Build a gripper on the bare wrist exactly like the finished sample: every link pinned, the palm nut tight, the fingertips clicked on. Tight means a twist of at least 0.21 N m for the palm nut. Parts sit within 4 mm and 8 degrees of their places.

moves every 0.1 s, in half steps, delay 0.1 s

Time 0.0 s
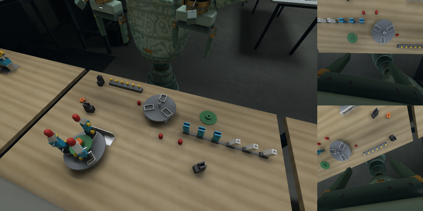C552 R454574400500600500416500554110e406519454 L528573372500600499415500553110e597527393

hold
B501503502
B502511506
B504521511
R508500497 B506531516
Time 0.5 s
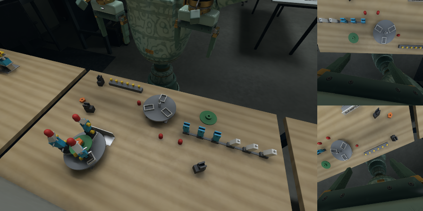C552 R458574397500600499415500552110e410519449 L533573370500600499414501552110e602527391

L506502495 B508539520
B510547524
B510551527
B510553528
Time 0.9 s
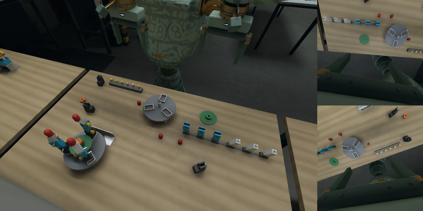C552 R480574380500600500411500546110e428519429 L557573358500600499411500546110e624527385

B510553528
L500498504 B510551527
B509545523
B508539520
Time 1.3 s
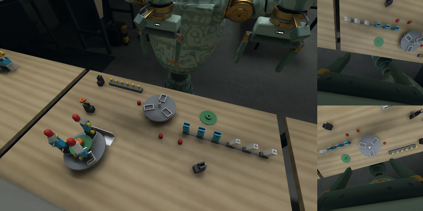C552 R507574363500600500408500539110e449519408 L584573348500600499408500538110e648527380

B506530516
B504521511
hold
hold
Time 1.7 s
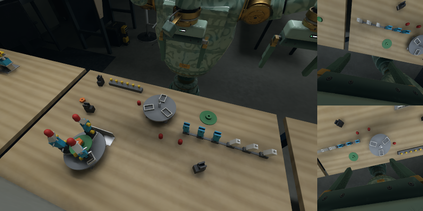C552 R518574356499600500406499535110e459519399 L597574344499600499406500535110e659527378

hold
hold
hold
hold
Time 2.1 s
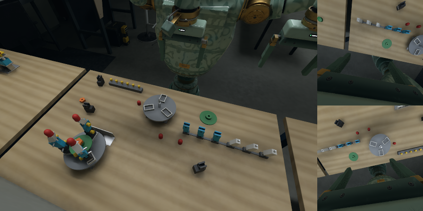C552 R517574357500600500406500535110e459519400 L596573344500600499406500535110e659527378

hold
hold
hold
hold
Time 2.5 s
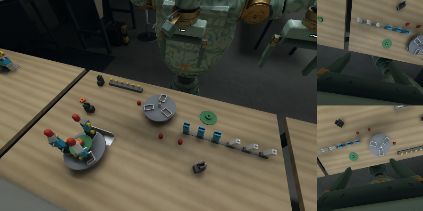C552 R517574357500600500407500535110e459519400 L595573344500600499406500535110e659527378

E499500
E486497
E459490
E430483
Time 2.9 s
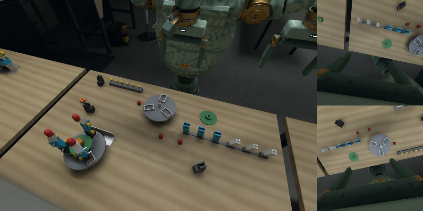C552 R517574357500600500407500535110e459519400 L595573344500600499406500535110e659527378

E413479
E419481
E444487
hold
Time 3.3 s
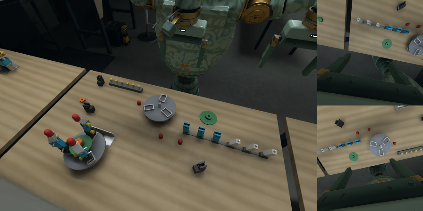C552 R517574357500600500407500535110e459519400 L595573344500600499406500535110e659527378

hold
hold
hold
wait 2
R486506503500500500460 L488500490500500500460
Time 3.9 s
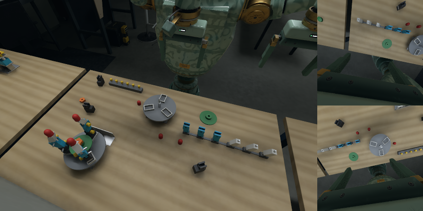C552 R517574357500600500407500535110e459519400 L595573344500600499406500535110e659527378

R469516503500502500460 L472504476500502500460e476496471
R440530505500506500460 L450520459500508500460e459504449
R415542506500512500473 L433540442500516500474e439502435
R397550509500524500500 L421558432500528500500
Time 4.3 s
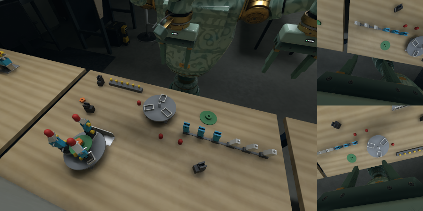C552 R508579358500600500408500538047e449523403 L588576337500600500408500539049e649526368

R386556511500534500500 L415570427498538501500
R383556514500542500500 L415578427497546503500
R385556513500548500500 L420580430497548503500
R385556511500552500500 L423584431499550503500
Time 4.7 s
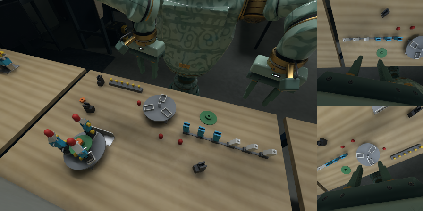C552 R483591360500600499422501562044e431531414 L570592321501600500423501564044e631532353

R385558511501552502500 L423586431498550501500
R385558511501552502500 L423588431496550501500
R385558511500552500500 L423590433497548503500
R385556511500552500500 L427590436497544503500
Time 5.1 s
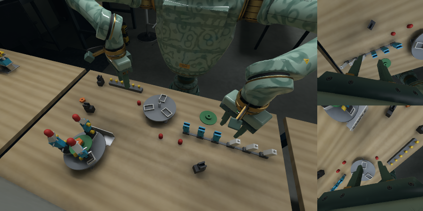C552 R458604363500600500452500588044e420540425 L553611306501600501452500588044e609546344

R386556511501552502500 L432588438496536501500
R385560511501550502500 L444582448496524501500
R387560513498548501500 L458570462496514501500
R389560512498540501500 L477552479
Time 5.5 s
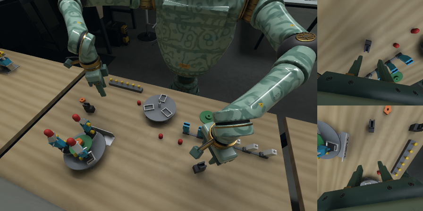C552 R432618365500600500489500599044e414548434 L540629294501600501474499596044e588562344

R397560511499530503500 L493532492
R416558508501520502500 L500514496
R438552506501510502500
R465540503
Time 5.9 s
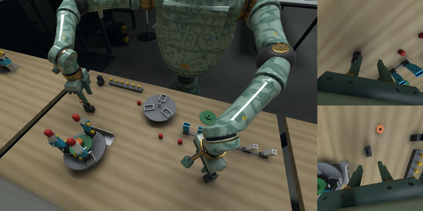C552 R412631367500600500510499599044e413555436 L538636292500600500475500597044e585565345

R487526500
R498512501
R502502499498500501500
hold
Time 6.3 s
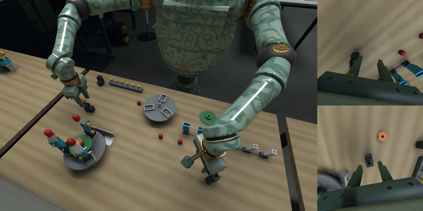C552 R408636368500600500511500599044e413557436 L538635292500600499475501597044e585565345

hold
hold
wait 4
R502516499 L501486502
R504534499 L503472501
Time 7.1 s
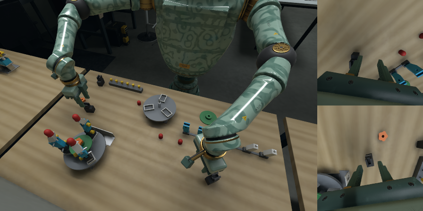C552 R408636367499600500511500599044e413557435 L538635292500600499475501597044e585564345

R504540499 L507456495498498505500e522468492
R504536499 L513452489497496510500
R503530501500500500500 L531472474494492519500
R501522502 L542504459492488529500
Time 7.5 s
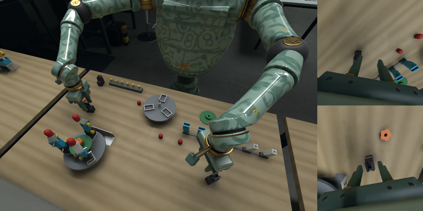C552 R409645367500600500511500599044e415562433 L540626290495600497473501596044e594559343

R502510499 L544528458491486527500
L535538468491488522500
L519534482494494513500
L505524496498498505500
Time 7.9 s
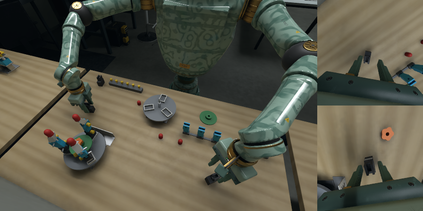C552 R409647367500600500511500599044e415562433 L548633282478597490464501593044e604565344

L498512501
L500504500
hold
hold
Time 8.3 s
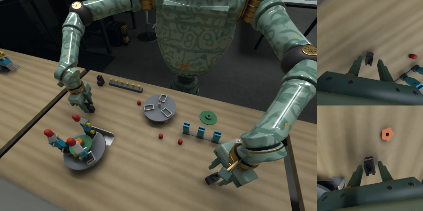C552 R409647367500600500511500599044e415562433 L548635282477597489464501593044e604566344

R501500502500500500460
R501500502500500500460
R500498500500500500471
hold
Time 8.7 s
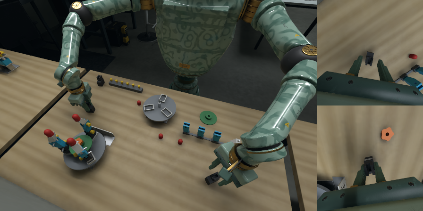C552 R409647367500600500511500599023e415562433 L548635282477597489464502593044e604566344

R500496500
R503482501
R509468501
R536456499
R569452495500496500500
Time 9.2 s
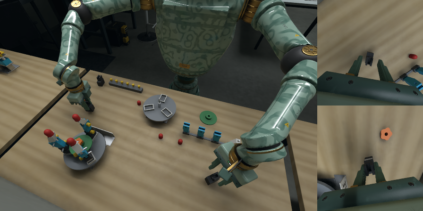C552 R411642367500600500511500599023e414559434 L548635282477597489464502593044e604566344

R602458492500490500500
R625466491500486500500
R633470490501484497500
R635472490501482497500
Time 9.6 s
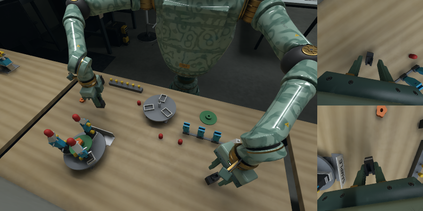C552 R434634365499600500503500600023e416555430 L548635282477597489464502593044e604566344

R634476492500482500500
R636476492500482500500
R633478490499484498500
R627484491499486498500
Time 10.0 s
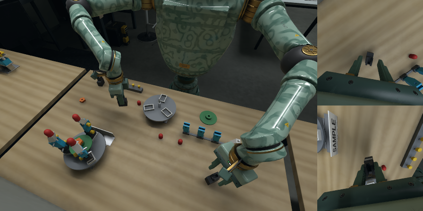C552 R460629363499600500491500600023e421553420 L548635282477597489464502593044e604566344

R610496493501490497500
R590506494501494497500
R552514497
R522520500
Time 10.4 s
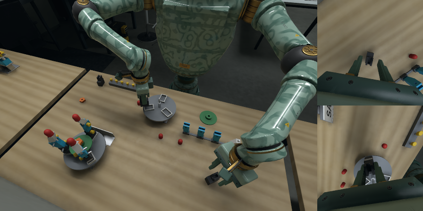C552 R485629361500600500483500599023e433555406 L548635282477597489464502593044e604566344

R504514500
hold
hold
hold
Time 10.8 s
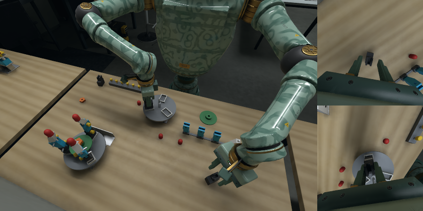C552 R486631361500600500483500599023e434556406 L548635282477597489464502593044e604566344

hold
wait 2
R501500502 L501500502
R501502502 L501504502
R499506503 L501508502
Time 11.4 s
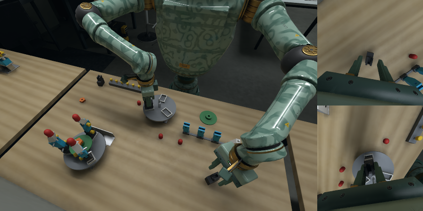C552 R486632361500600500483500599023e434556406 L548636282477597489464502593044e604566344

R499508503501498502500 L500510500
L500510500
R502500499 L501510502
L501510502
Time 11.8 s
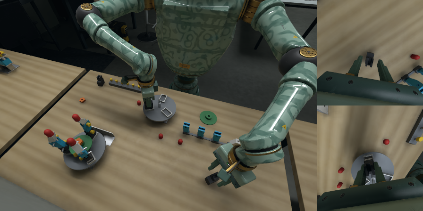C552 R486633361499600500482499598023e434556405 L548638282477597489464501593044e603567344

R500500500 L500510500
R500500500 L500510500
R499500498 L501510502
R500502500 L501510502
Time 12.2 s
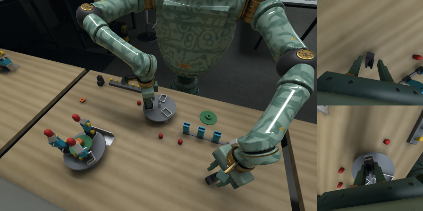C552 R486633361500600501482499598023e434557405 L548640282477597489464501593044e602569344

R501504502 L500510500
R501506502 L500510500
R501504502 L501510502
R501504502 L501510502
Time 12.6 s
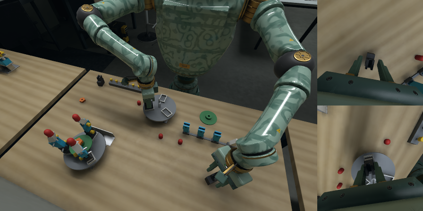C552 R486634361500600500482499598023e434557405 L548643282477597490464501593044e601570345

R501504502 L501510502
L500510500
R500502500 L500510500
R501504502 L501510502
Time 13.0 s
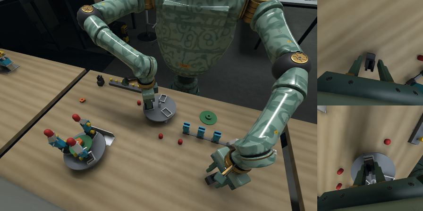C552 R486635361500600500482500598023e434558405 L548646282477597490464501593044e600572345

L501508502
hold
L500498500500502500500
hold
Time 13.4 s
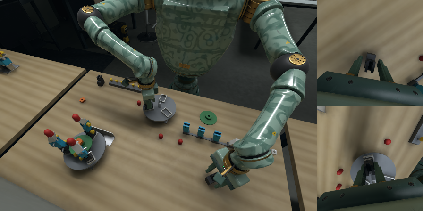C552 R486636361499600500482500598023e435558405 L548647282477597490464501593044e600573345

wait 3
R499500503
hold
hold
R499500503500500500521 L499500503500500500460
L499500503500500500460
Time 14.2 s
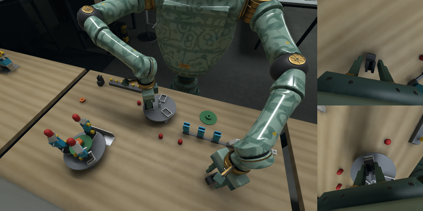C552 R486636361500600500482500598038e434558406 L548647282477597490465501594035e600573345

L501498502500500500465
L500498500
R502492499 L500492500
R500478500 L501480502
R497460503 L493462511500502500500e520470497
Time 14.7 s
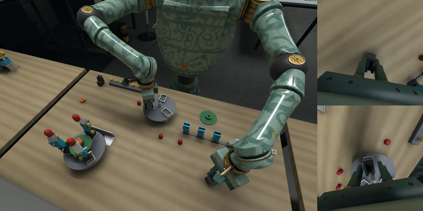C552 R486635361500600500482500598044e434557406 L548646282477597490465501594023e600572345

R489444511500502500500 L482446532500508500500e532458494
R469444526500512500500 L467440559500520500500e537458497
R437460549500526500500 L453446584500536500500e529466498
R412478567500546500500 L442454601502552499500e515474499
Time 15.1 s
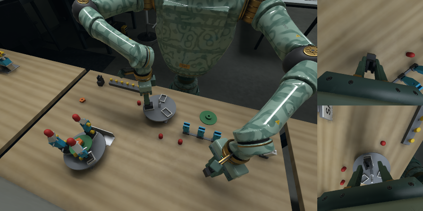C552 R481624365500600500489500599044e426551414 L543635291475597491475502597023e607563344

R400492574500570500500e430494603 L440462608502562499500e499482498
R395500578502588499500 L439468611502566499500
R395504580503594501500 L439474611502568499500
R395510580503596501500 L441480610502568499500
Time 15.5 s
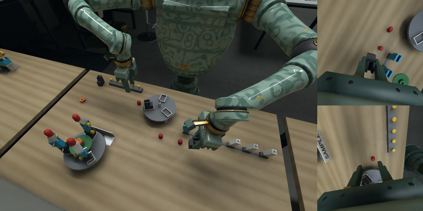C552 R459622381500600499543500590044e412552438 L529627314475597503521502598023e606560343

R395512580501598502500 L440484612502568499500
R395516580501600502500 L440490612502564499500
R397518579501598502500 L442498607502554499500
R395520580502592499500 L448510594501542502500e441506503
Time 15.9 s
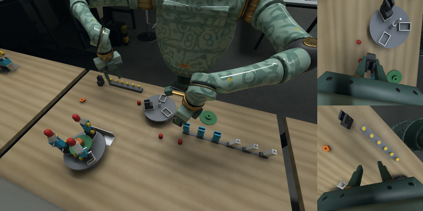C552 R437625398500600499593500537044e408555467 L516625338481597515564501577023e595561343

R400522574502578499500 L460520571501526502500
R410524568501560502500 L475526546500512500500
R427528555501536504500 L488526524500504500500
R448530539501518502500 L497518510
